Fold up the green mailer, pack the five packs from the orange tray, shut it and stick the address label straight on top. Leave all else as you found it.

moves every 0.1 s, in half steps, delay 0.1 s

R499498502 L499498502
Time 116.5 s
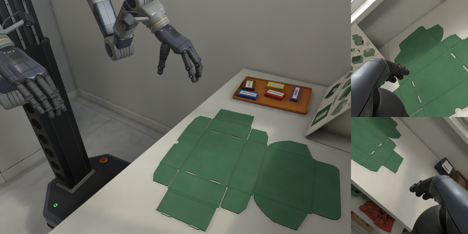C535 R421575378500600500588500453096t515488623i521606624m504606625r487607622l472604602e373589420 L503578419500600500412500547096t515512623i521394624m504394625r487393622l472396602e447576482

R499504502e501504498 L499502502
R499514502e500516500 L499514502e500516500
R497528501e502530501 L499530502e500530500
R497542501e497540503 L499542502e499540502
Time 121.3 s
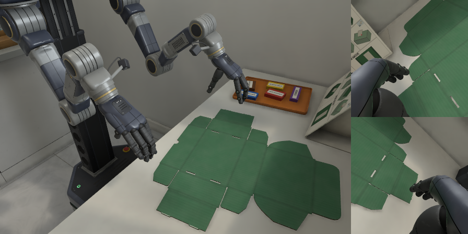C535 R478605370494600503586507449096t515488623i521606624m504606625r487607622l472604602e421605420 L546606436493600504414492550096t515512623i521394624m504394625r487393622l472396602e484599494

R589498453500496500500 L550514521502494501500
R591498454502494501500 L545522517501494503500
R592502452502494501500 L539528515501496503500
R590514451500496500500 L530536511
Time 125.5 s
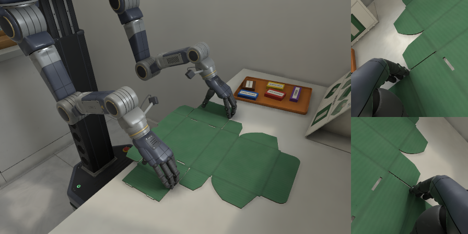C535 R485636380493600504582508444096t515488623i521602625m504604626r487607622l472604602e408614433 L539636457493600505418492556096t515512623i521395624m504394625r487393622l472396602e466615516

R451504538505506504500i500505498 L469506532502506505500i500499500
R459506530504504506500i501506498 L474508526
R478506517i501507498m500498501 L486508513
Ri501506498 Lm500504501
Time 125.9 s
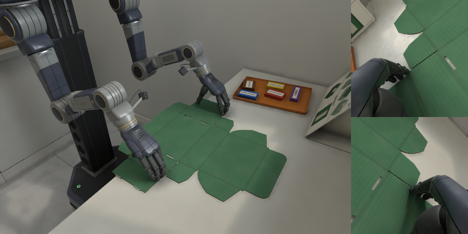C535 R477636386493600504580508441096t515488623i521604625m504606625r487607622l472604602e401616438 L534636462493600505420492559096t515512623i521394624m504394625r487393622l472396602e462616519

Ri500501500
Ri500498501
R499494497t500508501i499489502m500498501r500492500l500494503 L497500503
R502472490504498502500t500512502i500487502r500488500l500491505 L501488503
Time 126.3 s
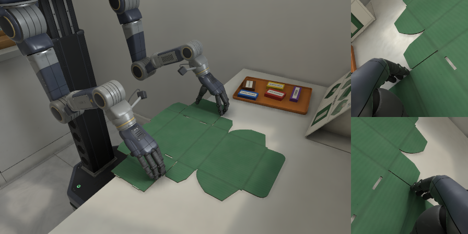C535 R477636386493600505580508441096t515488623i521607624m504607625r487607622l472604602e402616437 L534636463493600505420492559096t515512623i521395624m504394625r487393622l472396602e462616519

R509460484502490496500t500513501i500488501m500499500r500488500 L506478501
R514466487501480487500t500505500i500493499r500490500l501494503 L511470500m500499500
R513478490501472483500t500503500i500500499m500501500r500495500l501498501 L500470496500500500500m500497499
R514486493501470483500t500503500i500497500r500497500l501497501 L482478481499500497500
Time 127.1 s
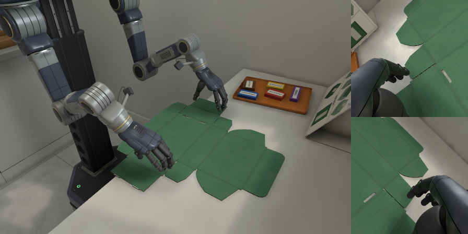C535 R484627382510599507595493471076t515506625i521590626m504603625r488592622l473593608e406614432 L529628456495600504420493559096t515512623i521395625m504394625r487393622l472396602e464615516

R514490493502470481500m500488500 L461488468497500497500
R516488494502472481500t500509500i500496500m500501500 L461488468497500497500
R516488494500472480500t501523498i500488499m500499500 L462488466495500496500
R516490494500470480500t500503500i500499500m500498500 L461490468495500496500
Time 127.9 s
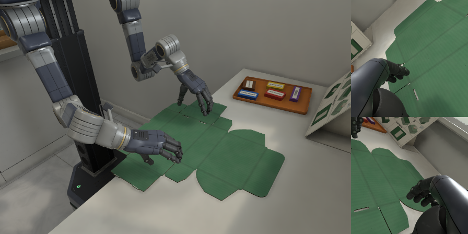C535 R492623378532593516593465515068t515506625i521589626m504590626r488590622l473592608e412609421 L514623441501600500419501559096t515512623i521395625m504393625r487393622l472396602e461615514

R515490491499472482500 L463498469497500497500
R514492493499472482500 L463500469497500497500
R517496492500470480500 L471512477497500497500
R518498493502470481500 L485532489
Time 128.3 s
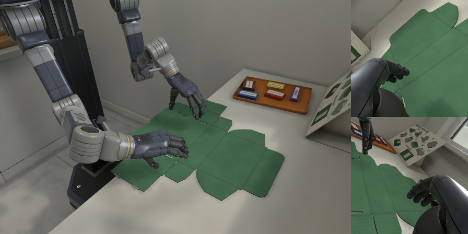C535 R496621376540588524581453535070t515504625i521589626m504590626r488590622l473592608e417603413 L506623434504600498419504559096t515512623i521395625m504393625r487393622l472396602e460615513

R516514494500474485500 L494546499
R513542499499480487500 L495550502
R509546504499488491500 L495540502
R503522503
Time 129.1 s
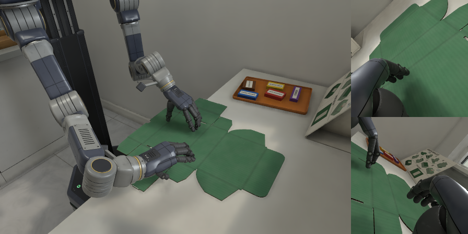C535 R500628375545583533567444549070t515504625i521589626m504590626r488590622l473592608e420597406 L504634433504600497419505559096t515512623i521395625m504393625r487393622l472396602e457617518

hold
hold
L501498503
hold
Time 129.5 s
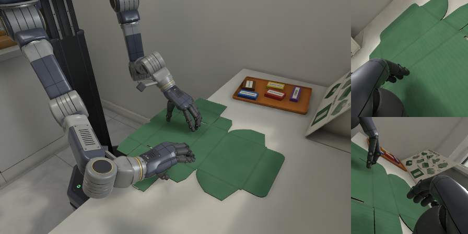C535 R500628375545583533567444549070t515504625i521589626m504590626r488590622l473592608e420597406 L504634433504600497419505559096t515512623i521395625m504393625r487393622l472396602e457617518

hold
hold
R497502501 L496508500494498493500
R498508499 L492514499489498485500
R499510497 L488512502486500481500
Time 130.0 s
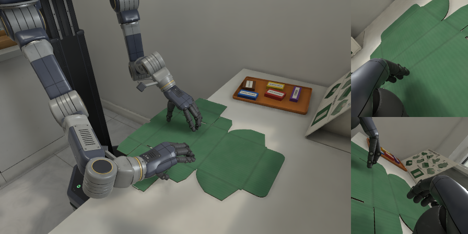C535 R499629375545583533567444549070t515504625i521589626m504590626r488590622l473592608e420597405 L504635433508600495419509558096t515512623i521395625m504393625r487393622l472396602e455617521

R500508500 L490504502486500481500
R506504511 L494506504492500488500
R514500523
R518500529 L499504502498500499500t502500500
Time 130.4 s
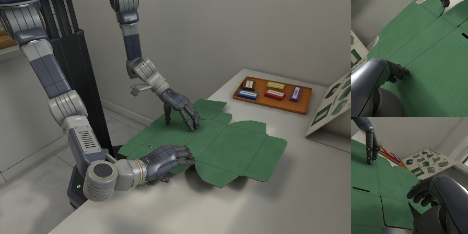C535 R500630376545583533567444549070t515504625i521589626m504590626r488590622l473592608e421597406 L503636433518598488421522557096t514512623i521395625m504393625r487393622l472396602e452618526

R517500527
R510498517
Rt500501500 Lt503499500
Lt503498501
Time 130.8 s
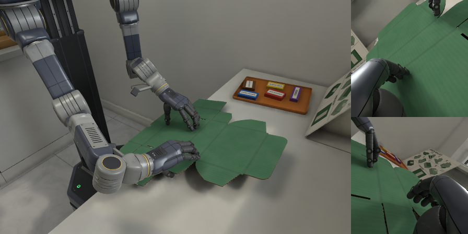C535 R503630380545583533567444549072t514502624i521589626m504590626r488590622l473592608e421598409 L503636433518597487421522557096t514514622i521395625m504393625r487393622l472396602e452618526

Rt501503500
Lt503497501
L500506500502500505500
Rt502503500 L502508494511500515500t503497501
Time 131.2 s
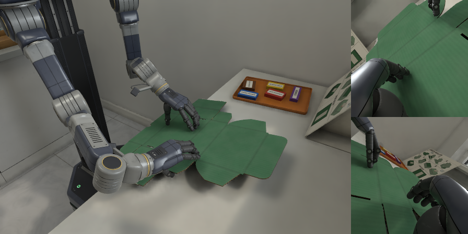C535 R503630380545583533567444549071t514503624i521589626m504590626r488590622l473592608e421598409 L503636433518598487421522557096t514513623i521395625m504393625r487393622l472396602e453618525

L504510491519500526500t504497501
L505510489522500531500
R504492506499500502500 L503508493518500525500
R512470518495500507500 L499506497510500513500m501501501
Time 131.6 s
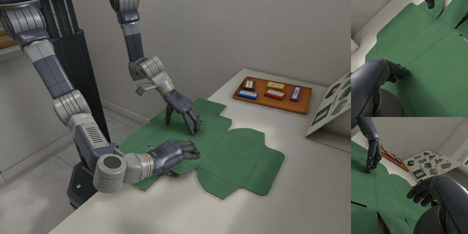C535 R503630380545583533567444549069t515505624i521589626m504590626r488590622l473592608e421598409 L504637431500600500419500558096t517511623i521395625m503394625r487393622l472396602e459616514

R522456531492500509500 Lt499501500
R530458541491500511500t501501501 L497512503502500505500t498501500
R536470548493500512500 Lt498501500m503500502
R540484554494500508500
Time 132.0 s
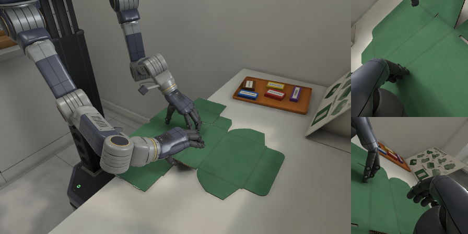C535 R508623387539588529570452552070t515504624i521589626m504590626r488590622l473592608e424599413 L504636431498600502418497558096t516512623i521395625m503394625r487393622l472396602e460615513

R541500557496500505500
R538516553t500502500
R532530546
R525546539500500500500
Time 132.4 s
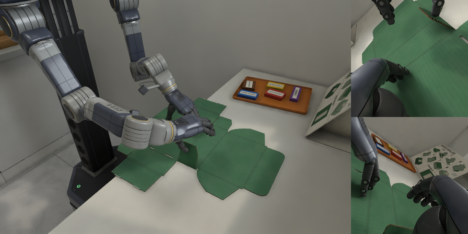C535 R517624398535590526572456553070t516504625i521589626m504590626r488590622l473592608e426601418 L504636431498600502418498557096t516512623i521395625m503394626r487393622l472396602e460615513

R514536523 Lm503500501
R500496500t500501500
R486460477
R475452461t499500500 Lm503499500
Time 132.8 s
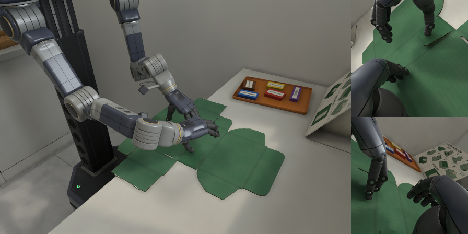C535 R519627401535590526572456554068t516506625i521589626m504590626r488590622l473592608e426601418 L504636431498600501418498557096t516512623i521395625m504394626r487393622l472396602e460615513

R467460455t499499500
R465470450
R469468454
R479450474
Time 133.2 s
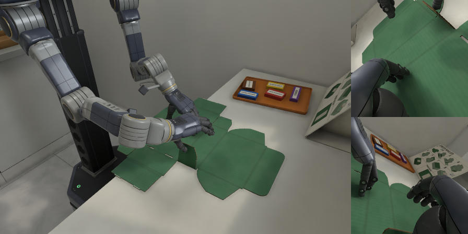C535 R512619391535590526572456553069t515505625i521589626m504590626r488590622l473592608e425599413 L504636431498600502418498557096t516512623i521395625m504394625r487393622l472396602e460615513

R489444491 Lm503499501
R496466498
hold
hold
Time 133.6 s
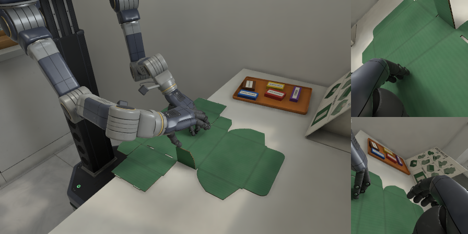C535 R510610389535590526572456553069t515505625i521589626m504590626r488590622l473592608e426597412 L504636431498600502418498557096t516512623i521395625m504394625r487393622l472396602e460615513

hold
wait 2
R502500501
hold
hold
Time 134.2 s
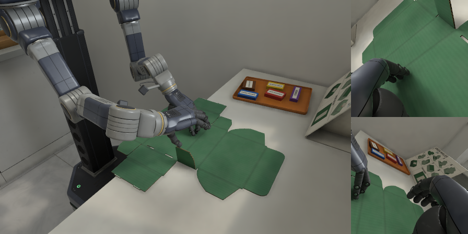C535 R510610389535590526572456553069t515505625i521589626m504590626r488590622l473592608e426597412 L504636431498600502418498557096t516512623i521395625m504394625r487393622l472396602e460615513

hold
R495500511498512504500t500492500i500508500m500507500r500508500l500506498 L496466498t499494501i500507501m501507501r500507500l500505503
R491500522499522508500t500484499i500516499m500516500r500516500l500508496e486530538 L498422499502504505500t499489501i500512501m500512500r500512500l500509505
R486500527501526509500t500484498i500515498m500516499 L507400503497508501500t500488501i500511500r500512500
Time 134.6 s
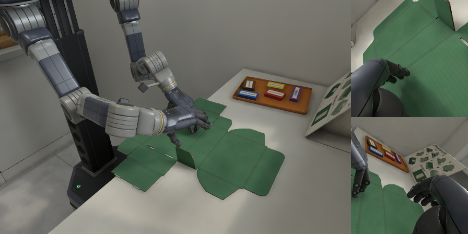C535 R510611391534591523578459548084t515498625i521597626m504596626r488598622l473595607e424600416 L504629430497600502419496558090t515506624i521402627m505400626r488400622l472400605e462614510

R486500529501528509500m500510499r500509500l500507497 L516412509494514499500t500489500m499511500r500511500l501509504
R487504529501528509500l499506497 L527442514490522498500t500495500i500500499m500505500r500505500l501503501
R488506528501526509500m500501500r500501500l499506497 L535472515486528496500t500499500i499500500m500501500r500504500l500503501
R489508526498526510500l499505497 L539490516484532496500t500491500i500506500m500502499r500501500
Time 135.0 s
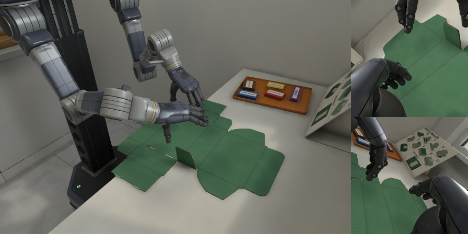C535 R507612396532593517588464530096t515488623i521602626m504606625r487607622l473600604e419607424 L509615432498600496429502570074t515497624i521408625m504409625r488409622l473409608e465613508

R488506528498526510500 L539494516483532495500t500499500i500503500m500502500
R486506527501526509500 L539492516483530495500t500492500i500503500m500503500
R487508525501528509500 L539492515483530495500t500503500i500499500m500501501
R487510525500528511500 L539492515481532494500
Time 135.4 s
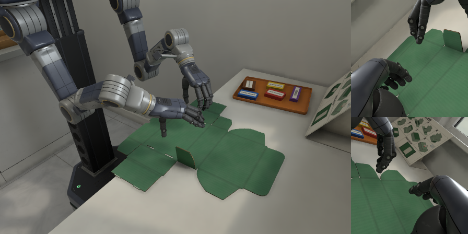C535 R504613401529595511594470514096t515488623i521602626m504607625r487607622l473601604e415610429 L517614435500599485445512583066t515492625i521412625m504411625r488410622l473411609e466614512

R487510525500526511500 L539494515481532494500
R487508525499526508500 L539494515483530495500
R490506524499526508500 L539494515483530495500
R489506526501526509500 L538494514483532493500
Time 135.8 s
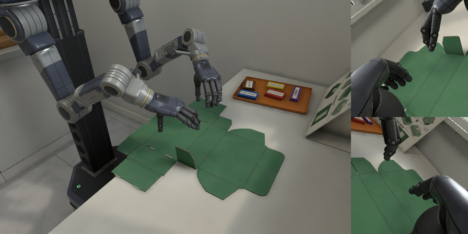C535 R502615406523597505597478491096t515488623i521602626m504607625r487607622l473601604e409614436 L527613437498595470469528591069t515495625i521411625m504411626r488410622l473411609e470613514

R489508526500528511500 L538494514483532493500
R490508524500528511500 L539494515483530495500
R490508524501526509500 L540494513483530495500
R490508524499526508500 L540494513483532495500
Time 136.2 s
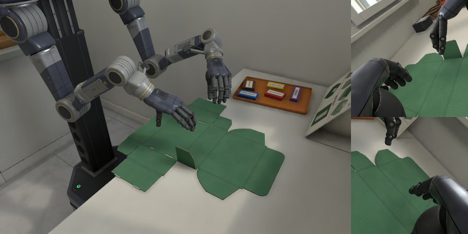C535 R499617411516599501595485471096t515488623i521602626m504607625r487607622l473601604e406615439 L536611440494591459492540591069t515495625i521411625m504411626r488410622l473411609e478610513

R487510525500528511500 L540494513483532493500
R487512525500528511500 L540496513483530493500
R490514524499526508500 L540502513483530495500
R491526522499524508500 L534524512484526496500
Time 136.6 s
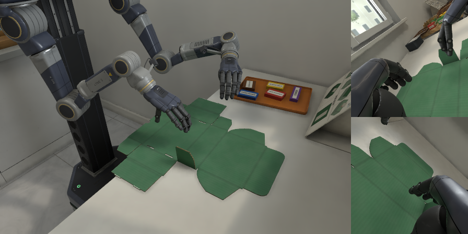C535 R497620416509600498587491452096t515488623i521602626m504607625r487607622l473601604e406615442 L545611442486586450515552584069t515495625i521411625m504411626r488410622l473411609e490603512

R490540519501520509500 L525552508489522495500
R492558514500514504500 L512580503493512497500
R495566507501508503500 L501588498499504497500
R495546502501504503500 L494560499
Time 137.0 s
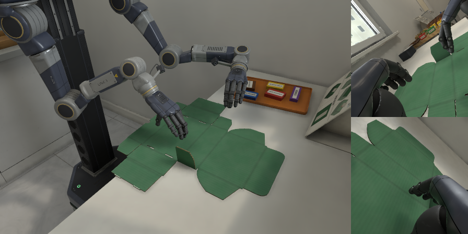C535 R496632419504600497582495442096t515488623i521602626m504607625r487607622l473601604e401616443 L548626443483583446525556579069t515495625i521411625m504411626r488410622l473411609e495600512

hold
hold
L498498499500500500500
hold
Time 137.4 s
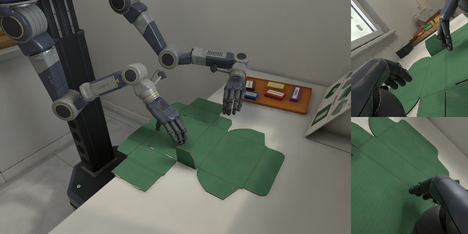C535 R495634419504600497581495442096t515488623i521602626m504607625r487607622l473601604e401617443 L548629443483583447525556579069t515495625i521411625m504411626r488410622l473411609e495600512

hold
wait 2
R497498501
L496496500
hold
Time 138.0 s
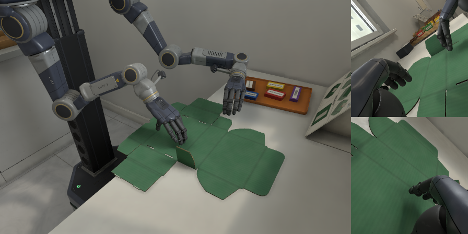C535 R495634419504600497581495442096t515488623i521602626m504607625r487607622l473601604e401617443 L548628442483583447525556579069t515495625i521411625m504411626r488410622l473411609e494600512

hold
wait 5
R496506505493500491500 L499504502
R494514508487498484500 L498508504500498500500
R492512509486498481500 L496510505
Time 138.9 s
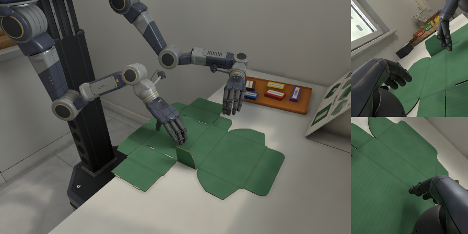C535 R495635420508599494581490442096t515488623i521601626m504607625r487607622l473601604e396617444 L548629443483583447525556579069t515495625i521411625m504411626r488410622l473411609e494600512

R491504505488500482500 L495508502
R492504503492500488500 L491504492
Rt501500500 L484502480
R498504499 L481500474
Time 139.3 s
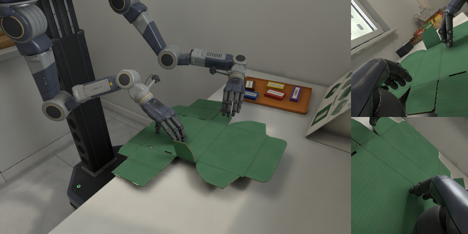C535 R495635421518597487580477444096t514488623i521601626m504607625r487607622l473601604e390618445 L547631442483583447524556579069t515495625i521411625m504411626r488410622l473411609e493601512

L482498477
L488496486
L493498495
R498504499500500500500t502501500
